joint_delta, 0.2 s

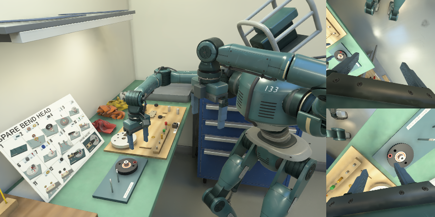R joints 91 44 -91 85 -89 90 -63, 529 -249 110, 1 0 -100, 97 23 1, 69. L joints 127 20 -98 88 -55 97 -112, 414 46 328, 0 0 -100, 0 100 0, 110. Torso joints 335. Base. Camera 853 519 662, -46 -78 -43, -85 52 -4

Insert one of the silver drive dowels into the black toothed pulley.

R492584501640496499526460
